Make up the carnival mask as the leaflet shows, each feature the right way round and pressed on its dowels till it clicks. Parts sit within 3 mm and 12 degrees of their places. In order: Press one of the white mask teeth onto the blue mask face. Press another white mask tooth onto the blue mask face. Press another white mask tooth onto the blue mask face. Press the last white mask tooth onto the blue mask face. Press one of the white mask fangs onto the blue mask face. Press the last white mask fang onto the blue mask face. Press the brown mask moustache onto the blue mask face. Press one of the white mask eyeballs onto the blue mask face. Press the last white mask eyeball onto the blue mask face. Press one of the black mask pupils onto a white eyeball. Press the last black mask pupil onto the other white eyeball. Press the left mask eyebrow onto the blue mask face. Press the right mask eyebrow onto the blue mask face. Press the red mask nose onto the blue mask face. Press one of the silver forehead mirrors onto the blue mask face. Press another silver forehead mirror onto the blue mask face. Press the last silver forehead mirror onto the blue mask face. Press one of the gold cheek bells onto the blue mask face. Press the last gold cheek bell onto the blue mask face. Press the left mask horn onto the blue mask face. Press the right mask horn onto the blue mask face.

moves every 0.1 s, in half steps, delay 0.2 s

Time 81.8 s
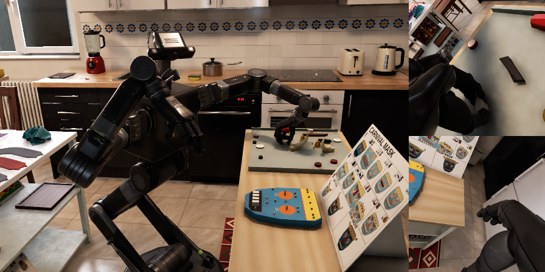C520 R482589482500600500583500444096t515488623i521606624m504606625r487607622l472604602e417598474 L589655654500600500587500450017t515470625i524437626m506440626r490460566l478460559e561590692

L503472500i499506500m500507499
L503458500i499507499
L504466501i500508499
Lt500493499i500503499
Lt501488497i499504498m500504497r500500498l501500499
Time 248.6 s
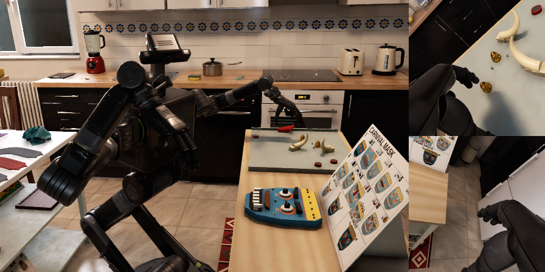C520 R479589458500600500582500443096t515488623i521606624m504606625r487607622l472604602e413598451 L595638675504600499403504525088t515505624i524402626m506402625r490460566l479461560e504623701

L515522581e487510498
L512522564e489506500
L509518547
L508514531
L507510518500502500500
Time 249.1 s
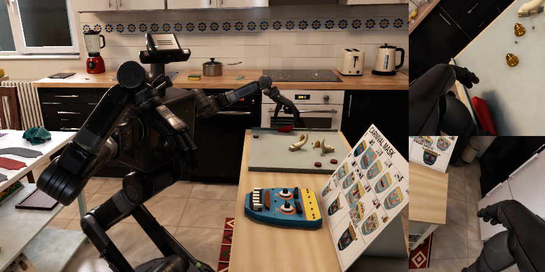C520 R479589458500600500582500443096t515488623i521606624m504606625r487607622l472604602e413598451 L598642695504600499403504526088t515505624i524402626m506402625r490460566l479461560e504624700

hold
hold
hold
L506516500
L506530500
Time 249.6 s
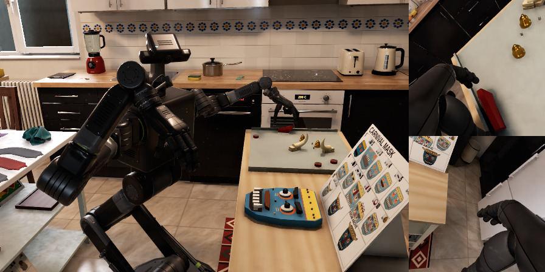C520 R479589458500600500582500443096t515488623i521606624m504606625r487607622l472604602e413598451 L598644699504600499404505527088t515505624i524402626m506402625r490460566l479461560e504623700

L506542500
L504542501500498500500
L504538501
L503530500
L504522499e484518496
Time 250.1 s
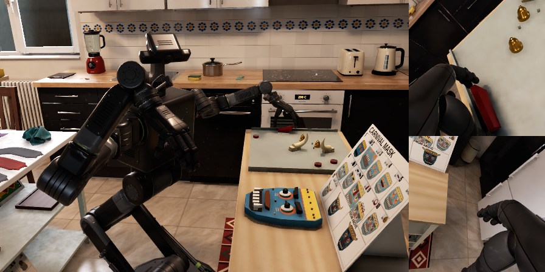C520 R479589458500600500582500443096t515488623i521606624m504606625r487607622l472604602e413598451 L599652699504600499403504526088t515505624i524402626m506402625r490460566l479461560e503625700

L503518500
hold
hold
hold
Lt500496500i500502500m500502500
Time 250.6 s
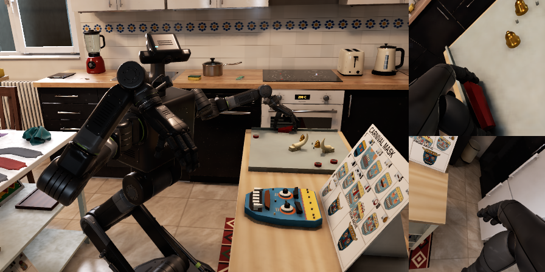C520 R479589458500600500582500443096t515488623i521606624m504606625r487607622l472604602e413598451 L599654698504600499403505526087t515504624i524402626m506402625r490460566l479461560e502627699

Lt500494500i500504500m500505500
Li500504500
Lt500495500i500504500m500505500
Lt500494500i500504500m500505500
Lt500494500i500504500m500505500
Lt500495500i500504500m500505500
Lt500495500i500504500m500505500
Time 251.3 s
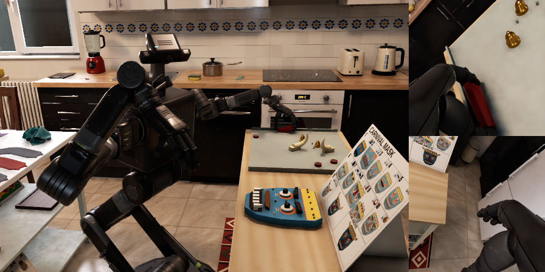C520 R479589458500600500582500443096t515488623i521606624m504606625r487607622l472604602e413598451 L599654698504600499403505526070t515495624i524409626m506410625r490460566l479461560e502627700

Lt499500500i500504500m500500499
Lt500498500i500499500m500501500
Lt500493500i500501500m500503500r500500498l500500499
Lt501487500i500503500m500505500r500500497l501500497
Li500505500m500506499r500500497
Lt501488499i499506500m500507499r500500497l501499497
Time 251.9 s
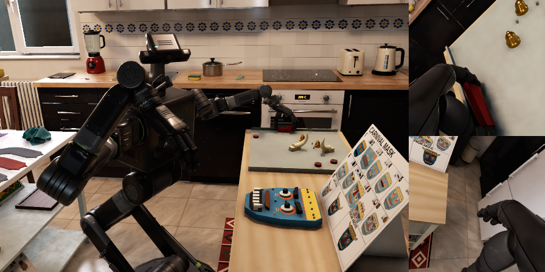C520 R479589458500600500582500443096t515488623i521606624m504606625r487607622l472604602e413598451 L599654698504600499403505526066t515493624i524411626m506412625r490460565l479461559e502627700

Lr500500497l501500497
L504498499r500500497
L504490499i500505500r500500497l500500498
L503470494
L503456492t500488500r500499497l500500498
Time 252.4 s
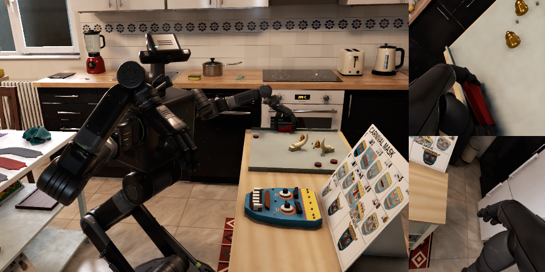C520 R479589458500600500582500443096t515488623i521606624m504606625r487607622l472604602e413598451 L599654698504600499403505526065t515492624i523412625m506413625r490460561l480461555e502627700

L503464492
Ll500499498
hold
Lr499499499
hold
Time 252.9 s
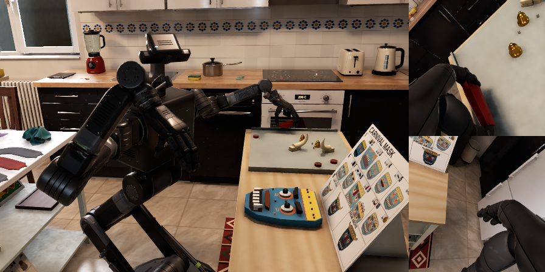C520 R479589458500600500582500443096t515488623i521606624m504606625r487607622l472604602e413598451 L598647697504600499403504526065t515492624i524412625m506413625r491459557l479460552e503624700

Lr499499499l500499499
L503502497500502500500
L503496480500510500500
L503488460500522500500r500498499
L505480431500536500500e507500499
L504476407499546501500e517498497
L504472384499556501500e528490497
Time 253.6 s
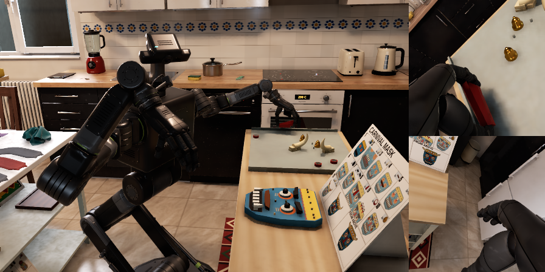C520 R479589458500600500582500443096t515488623i521606624m504606625r487607622l472604602e413598451 L598645692505600499406505534065t515492624i524412625m506413625r490457556l478459551e505624700

L502472377499562501500e534484497
L503474371500566500500e542480495
L503476366499568501500e551474492
L503482363499568501500e555462491
L503490366499568501500e560458486
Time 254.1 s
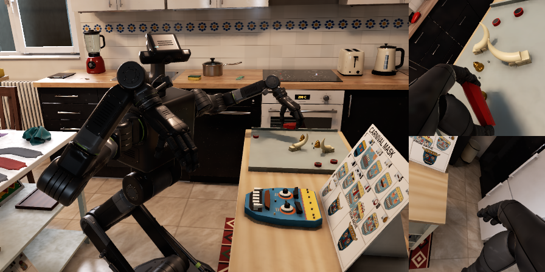C520 R479589458500600500582500443096t515488623i521606624m504606625r487607622l472604602e413598451 L598638661503600497437504578065t515492624i524412625m506413625r490457555l478459551e516618699

L504498367499568501500e567452479
L504508373499564501500
L504520378499560501500
L504532390499554501500
L504542410497546500500
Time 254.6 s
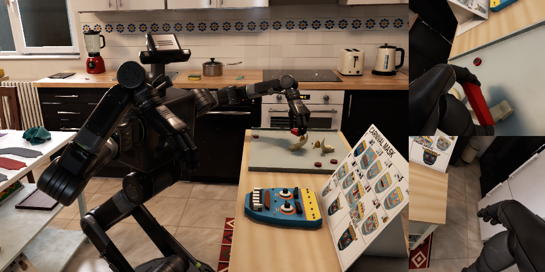C520 R479589458500600500582500443096t515488623i521606624m504606625r487607622l472604602e413598451 L598637632501600496481504598065t515492624i524412625m506413625r490457555l478459551e534604693

L503548426497536500500
L505550448499526499500
L505548462500518500500
L504538479500512500500
L504526487
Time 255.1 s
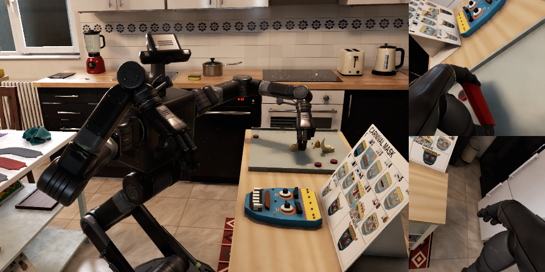C520 R479589458500600500582500443096t515488623i521606624m504606625r487607622l472604602e413598451 L597646614500600496513504599065t515492624i524412625m506413625r490457555l478459551e546594684

L506514494
hold
hold
hold
L504512501497502500500
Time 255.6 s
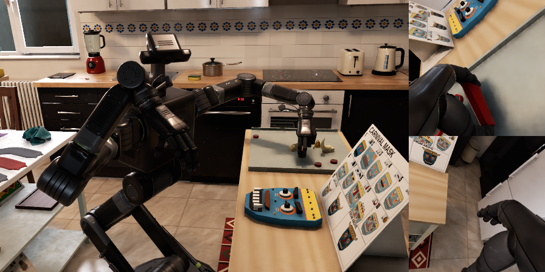C520 R479589458500600500582500443096t515488623i521606624m504606625r487607622l472604602e413598451 L597650611499600496517504598065t515492624i524412625m506413625r490457555l478459551e548593682

L504520501
L506524503499500501500
L504520501
L506514500
L503510500
hold
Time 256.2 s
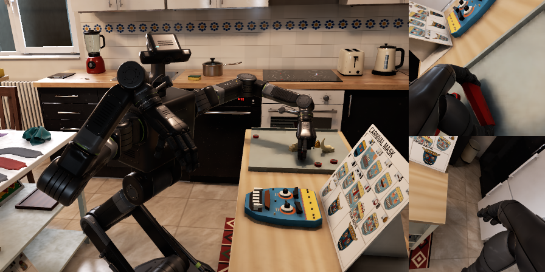C520 R479589458500600500582500443096t515488623i521606624m504606625r487607622l472604602e413598451 L597654611499600495517505598065t515492624i524412625m506413625r490457555l478459551e548594682

hold
hold
L506504500t500491500i500504501m500505500
Lt500497500i500501500m500502500
Lt500501500i500499500m500499500
Lt500501500
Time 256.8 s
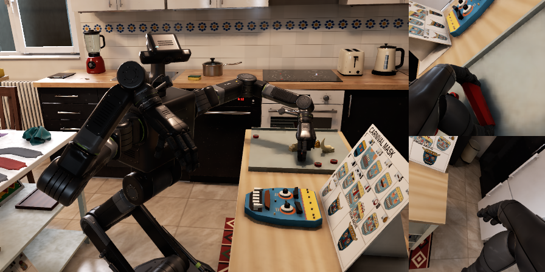C520 R479589458500600500582500443096t515488623i521606624m504606625r487607622l472604602e413598451 L597654611499600495517505598065t515493624i524412626m506412625r490457555l478459551e548594682

Lt500502500i500498500m500498500
Lt500502500i500497500m500497500
Lt500506500i500494500m500494500r500501501l500501501
Lt500511500i500491500m500490500r500501502l501503503
Lt500510500r500502506l500501504
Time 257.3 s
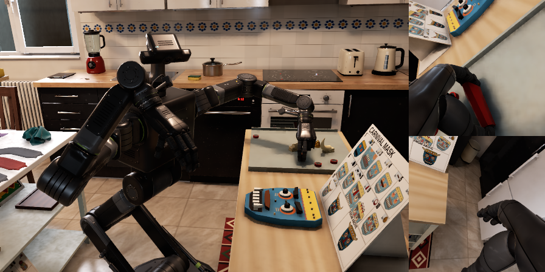C520 R479589458500600500582500443096t515488623i521606624m504606625r487607622l472604602e413598451 L597654611499600495517505598071t515495624i524409625m506409625r490457555l478459551e548594682

Lr500501504l500501504
Lr500501507l500500506
Lr500501505
Lr500501504l501500503
hold
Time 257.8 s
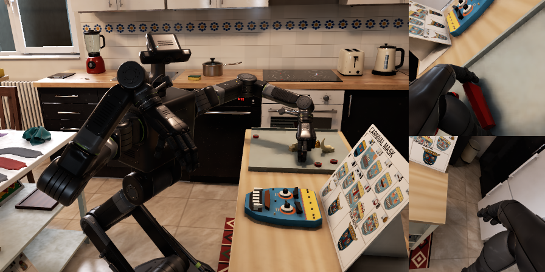C520 R479589458500600500582500443096t515488623i521606624m504606625r487607622l472604602e413598451 L597654611499600495517505598091t515506624i524400625m506400625r490459564l478461558e548594682

Lr500500501
L504502499
L503498497
L503490497
L503480497
L504468499
L506460500500498500500
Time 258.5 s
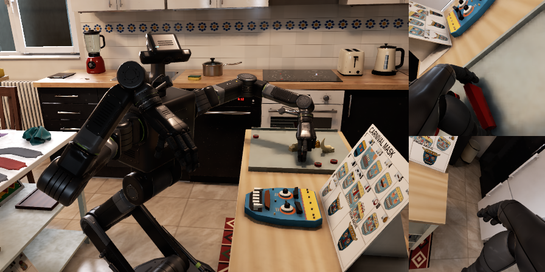C520 R479589458500600500582500443096t515488623i521606624m504606625r487607622l472604602e413598451 L597653611499600495517505598091t515506624i524400625m506400625r490460566l479461559e548593682

L506468503500482500500
L504482504501462501500
L504494504501442501500
L504496504501432501500
L504496504500428500500
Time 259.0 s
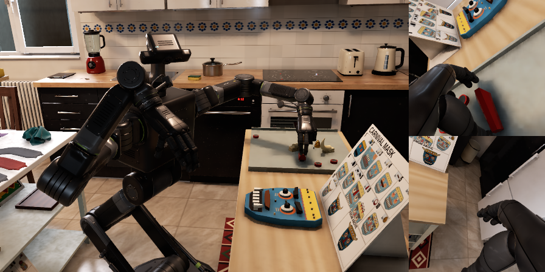C520 R479589458500600500582500443096t515488623i521606624m504606625r487607622l472604602e413598451 L597645611500600496496504600091t515506624i524400625m506400625r490460566l479461559e543596686

L506496506501426501500
L507498504501424501500
L507498504501424501500
L504500504501426501500
L506500506501428501500
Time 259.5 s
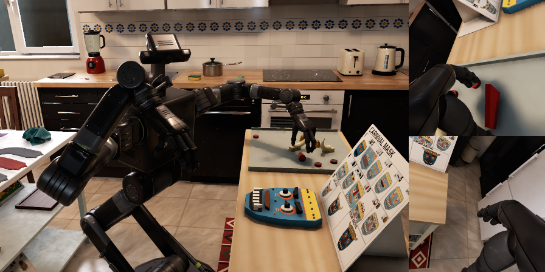C520 R479589458500600500582500443096t515488623i521606624m504606625r487607622l472604602e413598451 L598644612501600498445503584091t515506624i524400625m506400625r490460566l479461559e536601692

L506500506501432501500
L507500504501436501500
L506500503501444501500
L506502503501450501500
L503504503500460503500
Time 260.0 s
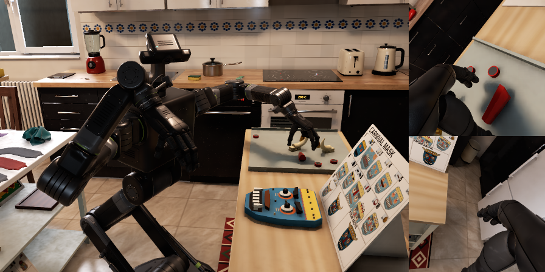C520 R479589458500600500582500443096t515488623i521606624m504606625r487607622l472604602e413598451 L598643613501600499409502542091t515506624i524400625m506400625r490460566l479461559e537600691

L503504503499468501500
L504502501500478500500
L504502501501486501500
L504502501501492501500
L503504500
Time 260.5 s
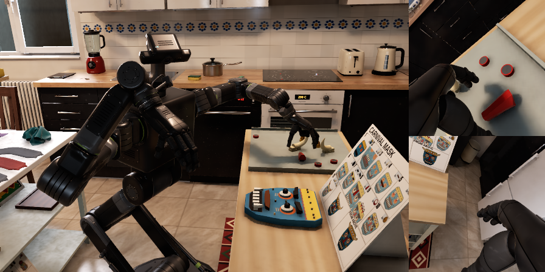C520 R479589458500600500582500443096t515488623i521606624m504606625r487607622l472604602e414598451 L598643614501600499401501515091t515506624i524400625m506400625r490460566l479461559e540598689

hold
hold
hold
L501520493499502501500t500495500i500506500m500506500
L502536484500504503500t500489500i500511500m500511500
L500548483t500489500i500512500m500512500
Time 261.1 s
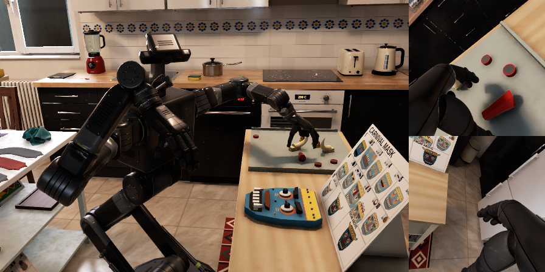C520 R479589458500600500582500443096t515488623i521606624m504606625r487607622l472604602e413598451 L598643614501600500401501513091t515506624i524401625m506400625r490460566l479461559e540598689

L502546487t500489500i500511500m500512500
L503538494t500489500i500512500m500512500
L503528497t500489500i500512500m500512500
Lt500490500i500512500m500512500
Lt500491500i500505500m500505500
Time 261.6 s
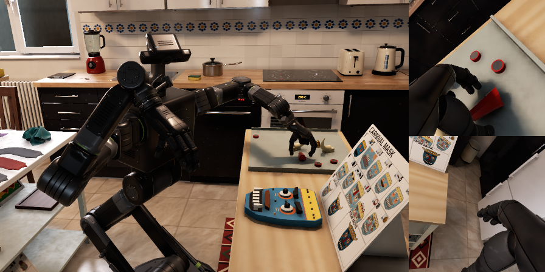C520 R479589458500600500582500443096t515488623i521606624m504606625r487607622l472604602e413598451 L598653611500600500401500515054t515489625i524420626m506420625r490460566l479461559e543597687

Lt500496500
Lt500497499i500503499m500503499r500500499
Lt500499500i500502500m500503500r500500501
L503504500t500496500i500505500m500505500r500500501
Lm500504500
